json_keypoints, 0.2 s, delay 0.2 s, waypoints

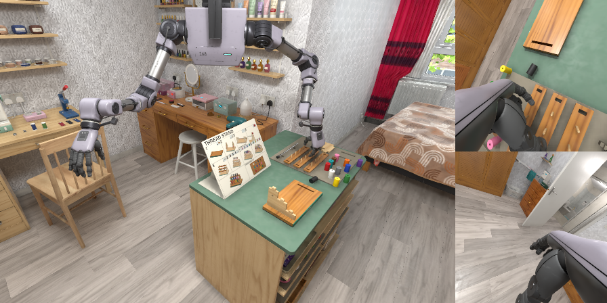R 593 -424 1009, 0 0 -100, 100 0 0, 96, tips 15 -12 123, 26 105 124, 5 106 125, -16 106 122, -40 102 103. L 128 534 864, -54 -11 -83, -76 -37 54, 42, tips 15 -8 125, 24 -85 126, 5 -44 74, -11 -40 66, -27 -38 59. Base. Camera 1326 117 1510, -87 -4 -49, -5 100 2
{"right": {"points": [592.6, -424.3, 1128.8, 534.6, -424.3, 1008.8, 650.6, -424.3, 1008.8], "thumb": [15.0, -12.0, 123.1], "index": [25.9, 105.4, 124.4], "middle": [5.0, 106.2, 125.3], "ring": [-16.1, 106.2, 121.7], "little": [-39.7, 102.0, 103.2]}, "left": {"points": [192.4, 547.2, 964.0, 104.4, 522.1, 880.5, 150.9, 545.1, 847.3], "thumb": [14.8, -7.6, 124.6], "index": [23.9, -84.7, 125.8], "middle": [5.0, -43.6, 73.9], "ring": [-11.3, -39.8, 65.7], "little": [-27.1, -37.9, 59.2]}, "base": [0.0, 0.0, 0.000]}

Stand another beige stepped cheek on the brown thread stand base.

{"right": {"points": [593.2, -425.0, 1127.9, 535.2, -425.1, 1008.0, 651.2, -425.1, 1007.9], "thumb": [15.0, -11.9, 123.1]}, "left": {"points": [185.8, 552.4, 962.1, 98.5, 524.8, 878.5, 144.4, 549.8, 845.3], "thumb": [14.9, -8.6, 124.6], "index": [23.3, -85.0, 125.8], "middle": [5.0, -43.2, 73.5], "ring": [-11.5, -40.5, 66.0], "little": [-27.2, -38.1, 58.9]}}
